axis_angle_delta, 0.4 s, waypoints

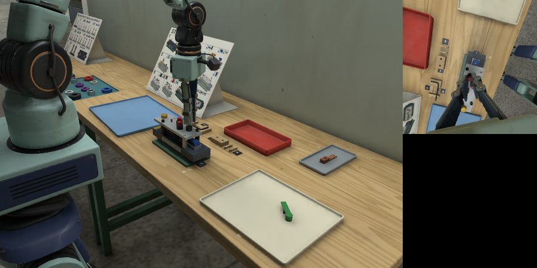R 424 41 128, 0 0 -100, -87 -50 0, 12. Base. Camera -107 -693 522, 55 71 -45, 79 -61 1

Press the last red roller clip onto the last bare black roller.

position: 0.0 0.0 -0.2; rotation: -0.08 -0.03 1.00 0.5; gripper: 0.7
base: 0.0 0.0 0.0
